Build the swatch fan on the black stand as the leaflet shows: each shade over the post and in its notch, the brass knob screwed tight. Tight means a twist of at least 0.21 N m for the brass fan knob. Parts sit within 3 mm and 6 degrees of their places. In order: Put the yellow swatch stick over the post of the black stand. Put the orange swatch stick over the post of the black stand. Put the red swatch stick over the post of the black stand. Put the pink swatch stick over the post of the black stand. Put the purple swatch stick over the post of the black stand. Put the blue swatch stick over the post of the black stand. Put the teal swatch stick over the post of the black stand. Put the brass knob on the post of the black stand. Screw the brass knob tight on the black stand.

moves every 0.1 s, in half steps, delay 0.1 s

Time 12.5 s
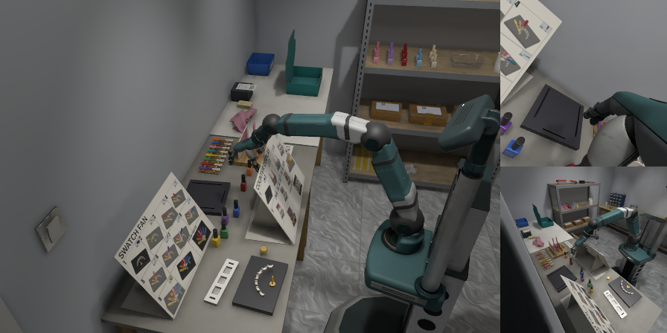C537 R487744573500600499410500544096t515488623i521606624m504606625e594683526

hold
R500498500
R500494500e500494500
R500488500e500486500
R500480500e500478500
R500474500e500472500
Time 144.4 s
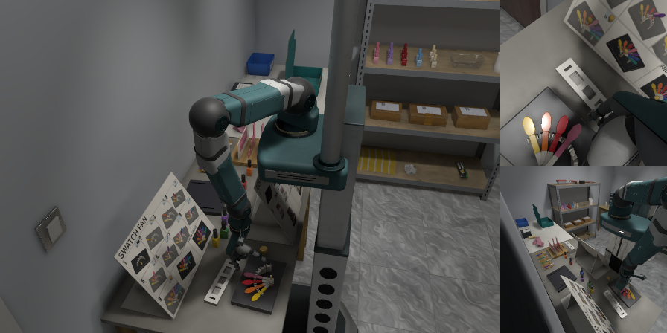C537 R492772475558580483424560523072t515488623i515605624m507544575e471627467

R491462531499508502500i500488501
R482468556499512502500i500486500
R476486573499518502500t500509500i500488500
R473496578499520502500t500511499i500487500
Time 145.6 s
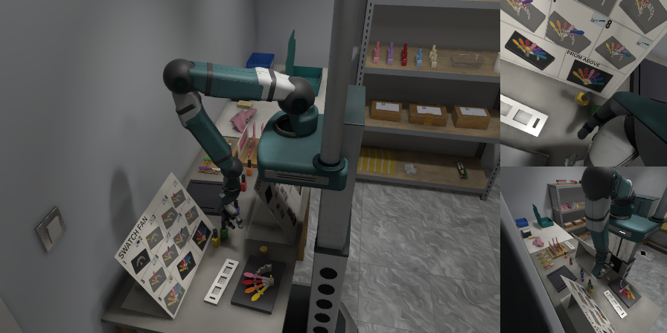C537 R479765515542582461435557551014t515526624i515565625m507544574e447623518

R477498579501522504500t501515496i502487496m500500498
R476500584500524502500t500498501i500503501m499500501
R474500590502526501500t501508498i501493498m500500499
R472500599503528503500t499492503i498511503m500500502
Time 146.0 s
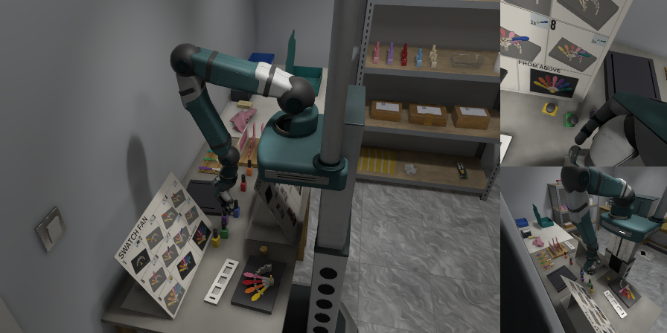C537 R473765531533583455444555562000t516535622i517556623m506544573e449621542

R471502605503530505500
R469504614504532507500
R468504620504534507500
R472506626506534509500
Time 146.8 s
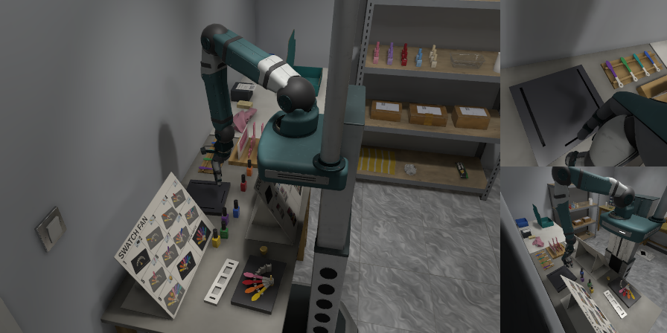C537 R459767580499588453475545586011t515528625i515565625m507544575e468620580

R477514622518534523500
R477516620520534526500
R476520618524534531500
R476522618529532534500
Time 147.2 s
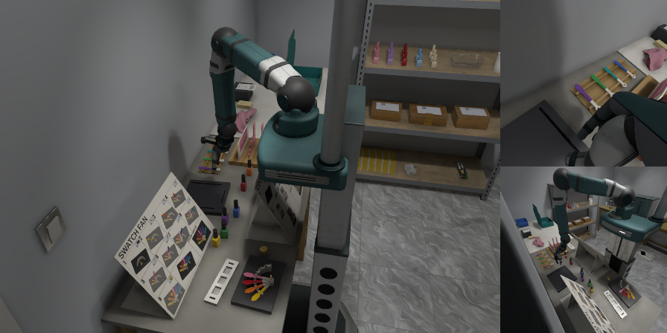C537 R452771607474591468492531595011t515528625i515565625m507544575e475626590

R476522618529530534500
R479522605526526533500
R482522588521522528500
R487528560515514521500
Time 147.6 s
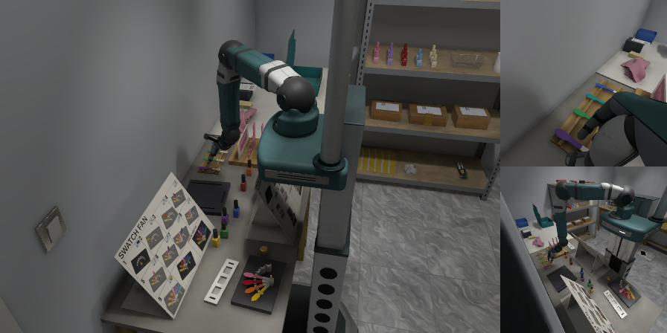C537 R446775631448585492507513599011t515528625i515565625m507544575e480639596

R494532536509508512500
R497524515506504507500
hold
hold
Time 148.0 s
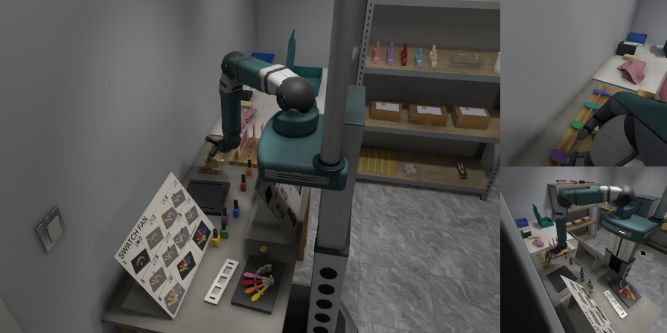C537 R444780639442581500512508599011t515528625i515565625m507544575e482650598

R502500500
hold
R500500500
R500510498
R499528496
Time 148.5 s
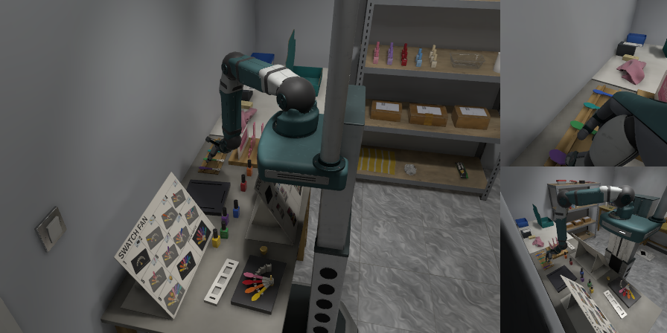C537 R444780639441581501512508599011t515528625i515565625m507544575e482650598

R499542494
R499546494
R501542496500500500500
R502532500
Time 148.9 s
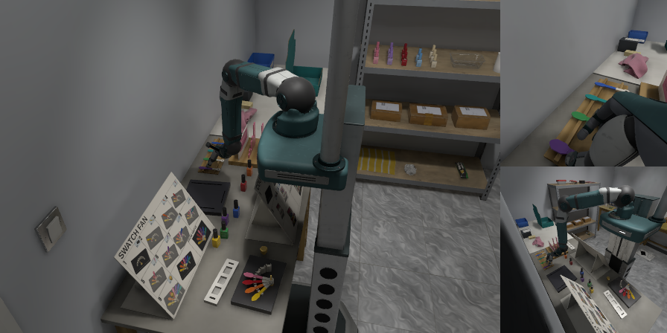C537 R444788638441581500511508599011t515528625i515565625m507544575e482658597

R502522500
R502516500
R500510500
hold
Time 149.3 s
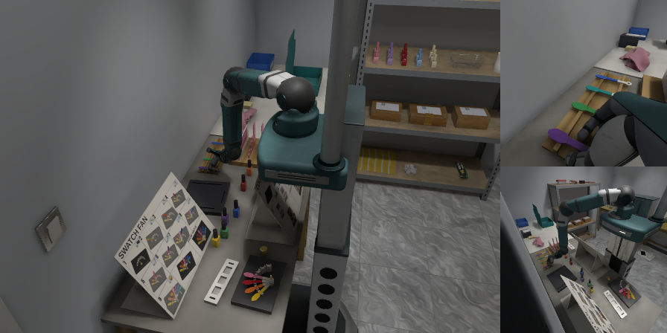C537 R444793637441581500511508599011t515528625i515565625m507544575e483664596

hold
Rt500506500i500496500
hold
Rt500506500i500496500
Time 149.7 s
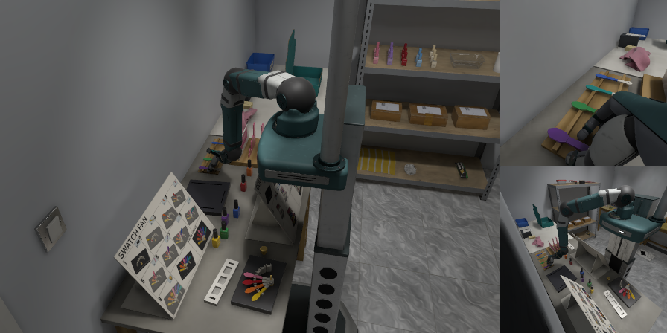C537 R444794637441581500511508599008t515531625i515564625m507544575e483664596

Rt500504500i500496500
Rt500503500i500496500
Rt500501500i500499500
Rt501506498i501495498m500500499
